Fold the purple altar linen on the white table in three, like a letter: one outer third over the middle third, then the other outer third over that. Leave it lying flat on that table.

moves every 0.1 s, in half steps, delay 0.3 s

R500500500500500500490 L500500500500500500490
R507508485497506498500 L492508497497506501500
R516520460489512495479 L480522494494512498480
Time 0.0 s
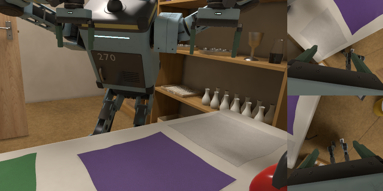C517 R440521451500600500403500525110e370481480 L553517418500600499403500525110e595467483

R524532437483520494500 L469534490488520497500
R531536422479526492482 L462540485486526496483
R536538414474528488500 L459542486484528495500
R540542404472532484478 L454548487483530494479
R541546398471534482500 L449550484482532491500
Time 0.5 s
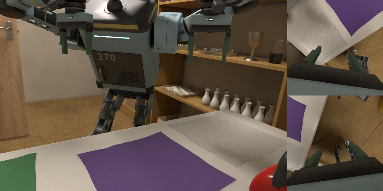C517 R445526441503600491407506536080e373483479 L548522417501600493407504536079e595467481

R543548392471534479478 L447552483482534491477
R544550390472534477500 L447554483480534490500
R544550390470534476481e543538480 L448556481481534488480
R543552395473530476500 L450558482484532488500
R541552398476528475489 L452560482484530488490
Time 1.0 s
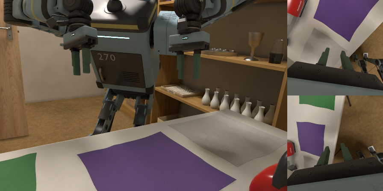C517 R456538414512593464425532558032e381491473 L534536412505597476422519560032e589465475

R540554404477524476500 L455560481486526489500
R539554413481520478495 L460560481488522490494e460522451
R534554424484516480500 L467558481489518491500e479548451
R529554436488512485500 L478558479493512493500e485552457
R523560448491506492500 L488560478495508497500e484546466
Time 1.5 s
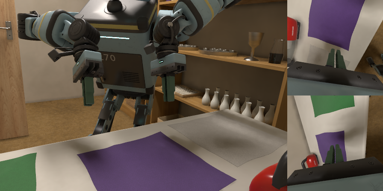C517 R468553387519579442452559564000e396504467 L521553406508591460446538575000e576464462

R519560462495502497500 L497560479e493544474
R516560472 L507558478500500500500e504554479
R512546481 L514554478e505548484
R505526492 L513540487e505530492
L503514495e504510498
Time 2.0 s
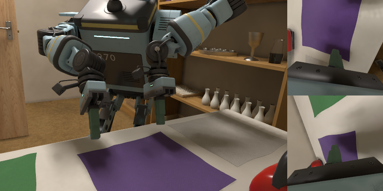C517 R475569372522573435463568563000e413517467 L517569401509589455454544578000e571477451

R500500500
hold
hold
R500500500 L502502501
R500502500 L502506501
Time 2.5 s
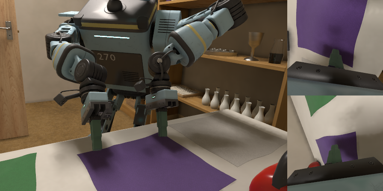C517 R476574371522572434463568563000e420521468 L519576398509589455454544577000e572484449

L500512500
R500504500 L498512499
L500512500
L500510500
L500510500
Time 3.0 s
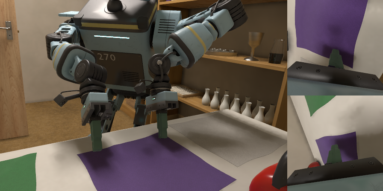C517 R476574370522572434463568563000e420521468 L519578398509589455454544577000e571484448

L500512500
L500500500
hold
hold
hold
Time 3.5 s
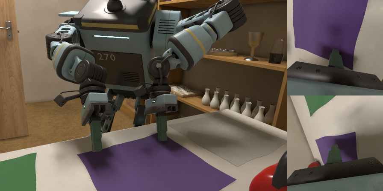C517 R476574371522572434463568563000e420521468 L519580398509589455454544577000e571486448

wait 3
R500510500
R500518500
R500514500
hold
hold
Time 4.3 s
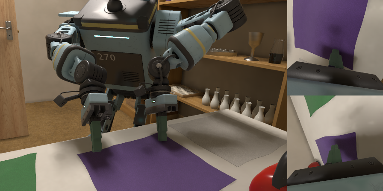C517 R476575370522572434463568563000e420522468 L519579398509589455454544577000e571486448

hold
R501504503500496496500
R501506503500490488500
R499506502499488483500
R500506504499488483500
R500508504499490490500
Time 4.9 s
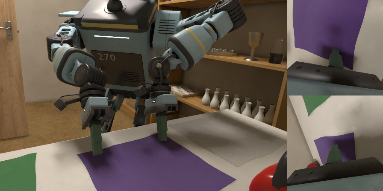C517 R477577371523572435463569562000e420523469 L519580398509589455454544577000e571486448

R502510501
R501512498
R500512500
R499512502501500498500
R500500500500500500500
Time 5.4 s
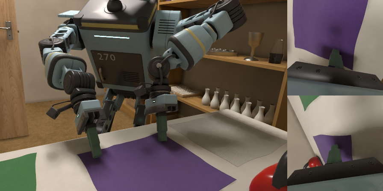C517 R476579371537569437465573559000e414527469 L519580398509589455454544577000e571486448

hold
hold
hold
hold
hold
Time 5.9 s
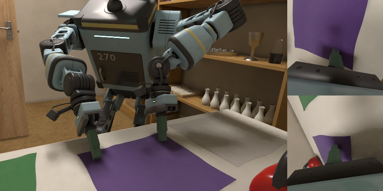C517 R476580371537568437465573559000e414527469 L519580398509589455454544577000e571486448

R501504503501500498500 L503504502
R497506508 L503506507
R492506516 L498506515
R481508526 L488506523
R476508534 L480506532
R470508540 L475506539
R470506543 L475506539e493512493
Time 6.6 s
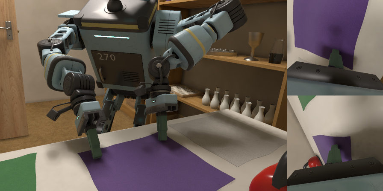C517 R476580373538568437466573559000e411528469 L519580399509589455454544577000e571486448

R470508543 L475506539e502522494
R470508543 L474506540e495518492
R469508544 L474506540e489510491
R466508545 L473506542e488516490
R470508543 L474506540e492524490
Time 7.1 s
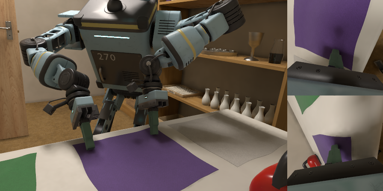C517 R469580384538568437466574558000e393528471 L512580409509589455454544577000e569487446

R475508536 L478506534e489520491
R480504528 L484502525
R488488516 L490486515
R493472507502500501526 L495470508500500500526
R491470513503500502500 L490468515494500498500e496494500
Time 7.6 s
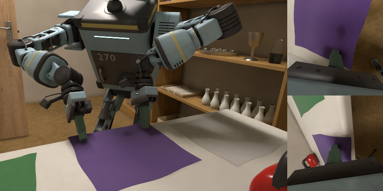C517 R461580395538568437466574558000e380529475 L505580419509589455454544577000e566491444

R486480526505500503540 L482476531488500492540e475512487
R480486535507500504538 L475480543483500489540e457530478
R476488537508500503540 L473480547482500491540e448524477
R480494535506500502526 L477488540487500494535e445514482
R487504525503500502516 L483502530493500496525e459516486
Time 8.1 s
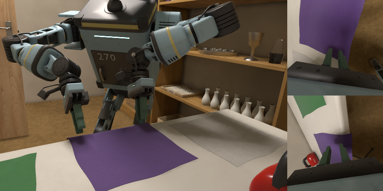C517 R458575400536570438465572560035e374525476 L502574425512587451455548575026e563491443

R492532516 L490528520e476544489
R496550507 L496550507e493562493
R503556495 L503556495e504554498
R508548488 L508548488
R505528492 L506528490
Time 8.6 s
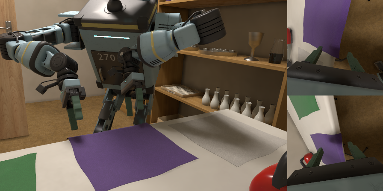C517 R453576408535573442463568563079e369525479 L496574434516580443459558570080e552498438

hold
hold
hold
R509492489 L510496488
R517486480500498500480 L520492477500500500480
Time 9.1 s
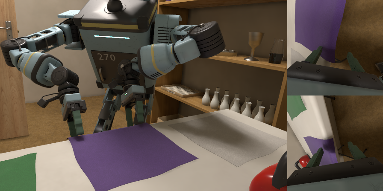C517 R454586406535573442463568563079e371530479 L497583432516580443459558570080e553506438

R522490476 L524498473
R518498479 L522506473
R510500488 L512506484
R503500495
L500500500
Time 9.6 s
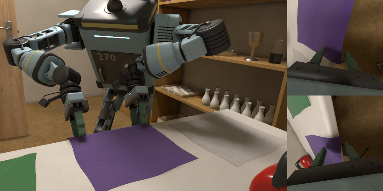C517 R458584402535573442463568563059e375529477 L501583428516581443459558570060e558504439

R502500501499500502490 L500500500500500500490
hold
R500500500500500500500
hold
L500498500
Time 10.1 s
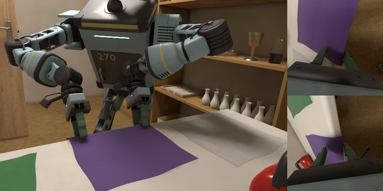C517 R459584401535573442462568563049e377529476 L503583426516581443459558570050e560504440

R500486500 L501486498
R501472498 L501474498
R502466497 L502468497
R502470497 L502470497
R501482498 L501482498
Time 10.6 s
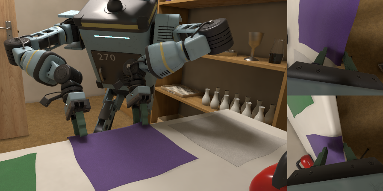C517 R459582401535573442462568563049e377528476 L503581426516581443459558570050e560503440

L500494500
hold
R500500500500500500460 L498500499500500500460
R500500500500500500460 L500500500500500500460
R500500500500500500460 L500500500500500500460
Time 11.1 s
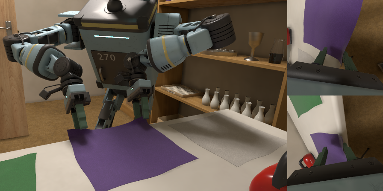C517 R459577400535573442462568563049e376525475 L503576426516581443459558570050e562499441

L500500500500500500468
hold
hold
hold
hold
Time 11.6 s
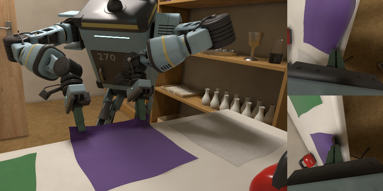C517 R459577400535573442462568563002e376525475 L503576426516581443459558570002e562499441

R491500518505500503500 L490500515505500503500e496508500
R481500533511502505500 L481500533510498506500e495508497
R478500538515502507500 L477498540512498508500e493504496
R479498536513500509500 L479498536513500506500
R490484520508500505500 L488486519511500505500
R500470500506500502500 L500470500508500505500
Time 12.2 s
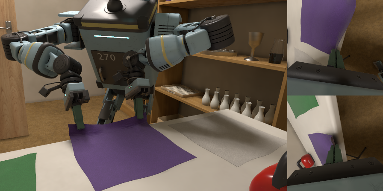C517 R456577405532577445461564567002e374524476 L500576430514584447456553573002e561500441

R508462484505500503500 L510462485507500504500
R514464474505500503500 L516464475507502504500
R520468465 L521468464507500504500
R524476458503500502500 L525474457507500504500
R525486454503500502500 L527486453507500504500e543498525
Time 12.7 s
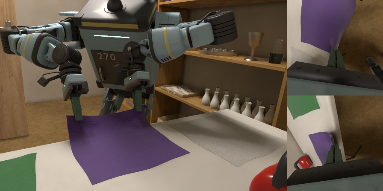C517 R455570406529582451458557571002e374518475 L499570432510588454454545577002e564497442

R527496451503500502500e556490479 L530496450505500503500e538508522
R527506451503500502500 L530504450506500502500e531508518
R526510452 L528510452505500503500e524508515
R523524460502500501500 L525522457505500503500e520516510
R521528464 L523528465
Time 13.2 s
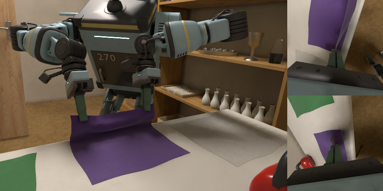C517 R462566394528584454457554573002e386514470 L507565419506591460453538579002e576494449

R517534470 L518532471
R511538479 L514536478
R507532485 L507534485
R504530493 L503530492
R499518497 L501516498
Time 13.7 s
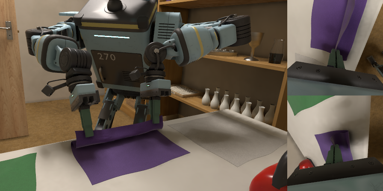C517 R468573384527585455457553573002e402517467 L513572409505593463452535581002e581498452

R500506500 L499504502502500501500
R500498500502500501500 L499500502
hold
R500500500
hold
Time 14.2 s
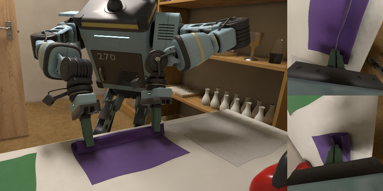C517 R469578383527585455457553573002e407521468 L514577408505593463452535581002e580500451

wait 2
R503494495497500498514 L504496493497500498514
R506488487494500498531 L509492487495500497531
R509486482492500497500 L509488482493500496500
R512484481492500495530 L510486480492500495527
R512478481492500495500 L510480480492500495500
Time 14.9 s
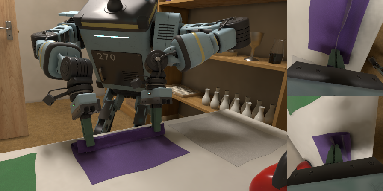C517 R469578382528585454457553573005e407521468 L514577407505592462452536580009e580500451

R512468481493500496522 L511470483493500496523
R505452492 L504454493
R497444505498500499514 L498446503498502499515e511486509
R489458514 L492464502500508496500e499488502
R484482521500500500507 L487490494505518492508e490492494
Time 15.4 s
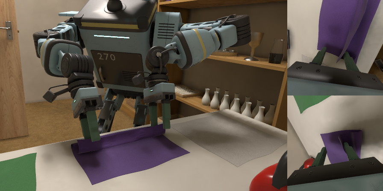C517 R472572377531580448459560569064e410519467 L517571402509589456454543578064e581498452

R478496527502500501500 L483504482510534485500
R471496534502500501505 L480508475511548479508
R463498543 L477512469513562473500
R458498547502500501505 L474514462515574469506e460494477
R457498549 L472514458518582469500e454496475
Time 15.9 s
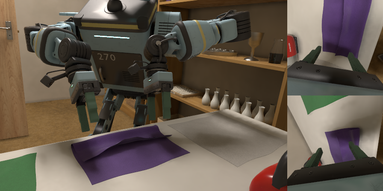C517 R469563381531580448459561568085e400514467 L515564401509590458469543585087e579494451

R456498550502500501504 L473516457518584469504e451498476
R454500554504500500500 L475518458517586470500e455504478
R454500554504500500503 L475518458517586473503e456512479
R456498550 L477518462517578477500
R457504549503500502503 L481524467515572481500
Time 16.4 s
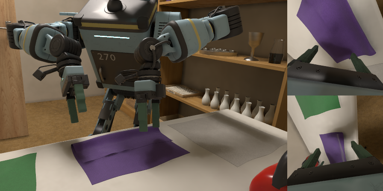C517 R458562394530580448459560569099e381513471 L508568390508594466542527586105e567492444

R460500544 L484522473510558485500
R465498540502500501503 L489522481506542490500
R471502534 L493522488503524495500
R477508528 L498526496501510498500
R482512521502498501500 L501528498
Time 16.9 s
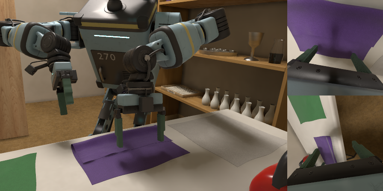C517 R445562408529582450459558571105e366512479 L502574380508597475592503539108e555496439

R485514516 L501526498
R491510511 L500516500500500500500
L501510503
hold
hold
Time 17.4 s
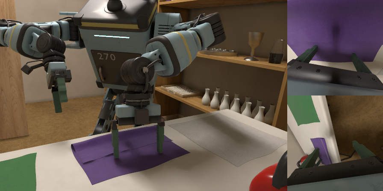C517 R439564415529582451458557571108e358512484 L501580378507597476596500528108e553499438

R501500498
hold
R500500496
hold
R501500498
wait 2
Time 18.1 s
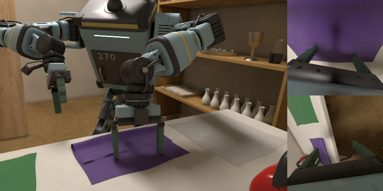C517 R438565415529582451458557571108e358513484 L501580378507597476596500528108e552499438

L510510504506472502500e500512500
L516510505510444504500e497524498
L519510507511432505500e497528498
L518508509510428506500e498526499
L516508512508426505500e500522500
L513508513507428504500e500514500
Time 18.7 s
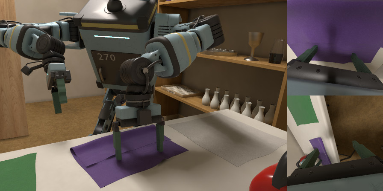C517 R438565415529582451458557571108e358513484 L503580379510598481588500547108e552502438

L508508517506428506500e501512498
L506508520506426506500
L503508521505426508500
L502508520504428509500
L499508521502428508500
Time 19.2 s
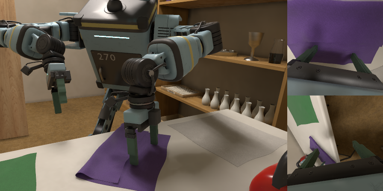C517 R438565415529582451458557571108e358513484 L506580382511599495540501592108e552506437

L496508521502428508500
L492508521500428507500
L490508522500426504500
L489506521501426503500e508502503
L487506520502426501500e503508499
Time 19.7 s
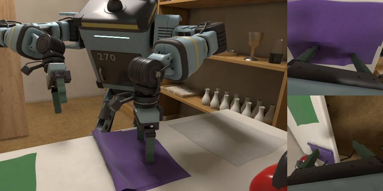C517 R438565415529582451458557571108e358513484 L505581387503600500473500596108e557505439

L485506516503424499500
L483506515503424499500
L480506513503426499500
L484506511503436499500
L490506505502460501500
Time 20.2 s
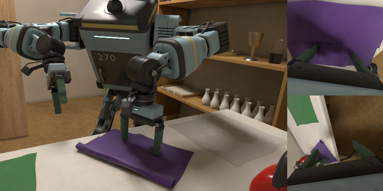C517 R438565415529582451458557571108e358513484 L501581392500600500418500557108e558505439

hold
hold
hold
Le506516502
Le508528503
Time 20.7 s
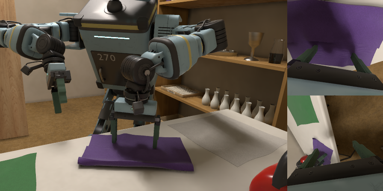C517 R438565415529582451458557571108e358513484 L498581393500600500401500515108e556504439

L501506503e510532504
Le508532503
Le508534503
L496506502502494501500e502534504
L479506503502482501500e488522500
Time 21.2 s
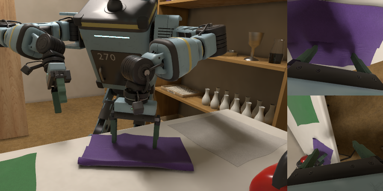C517 R438565415529582451458557571108e358513484 L498581393500600500401500515108e557508439

L463508505500468500500e475510494
L456508513500464500500e474506493
L458508521502462501500e477506495
L461508532502462501500e485514498
L467506536500468500500e493536503
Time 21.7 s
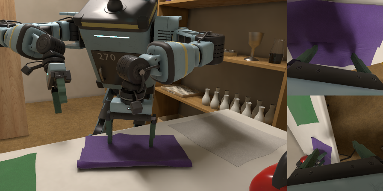C517 R438565415529582451458557571108e358513484 L493581394500600500400500502108e555514439

L482506524502480501500e498536503
L496506507502492501500e501516503
L499506502
hold
L499500502
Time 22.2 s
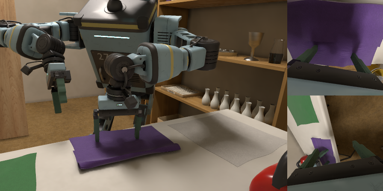C517 R438565415529582451458557571108e358513484 L485581400500600500404500473108e551518438

L499472502e502470497
L500448504497506501497e508442495
R506500499 L505454518491522499500e517438499
R511502498500500500491 L512474536489540495493e527446506
R516504494 L520486553484560492500
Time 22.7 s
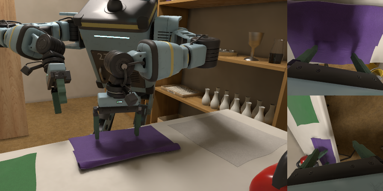C517 R438565415529582451458557571108e358513484 L484577400500600500404500473108e551516438

R520508491500502500485 L524490567477574488492
R523508491 L525490576474584481500
R525508490498500499493 L527490577473588476494e530480512
R526510488 L527492577474584469500e515484507
R527512487498500499497 L524494570476574468496e502480501
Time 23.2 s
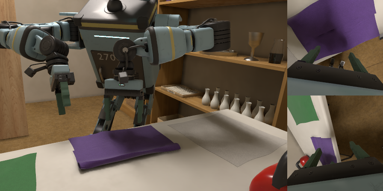C517 R443566414529582451458557571091e361514482 L489571414504598483403508524092e560503440

R527514487 L521494556479562470500e487482499
R526518486497500498500e522508488 L517498537481542474500e483490494
R525524483495500497500 L515508514484522480500
R521532478495500497500 L513522494488508490500
R521548471492500495500 L516544475488502492500
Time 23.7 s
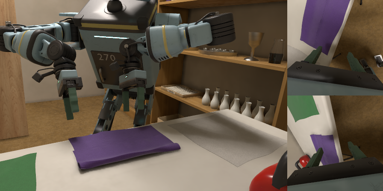C517 R450569410530581450459558570081e367516478 L495569432509589456448542574082e563498441

R520560465487500494500 L521560464490500494500
R514556466487500494500 L518560464492498495500
R512544474492500495500 L514548474493498496500
R506524487495500497500 L508526488
L502506497
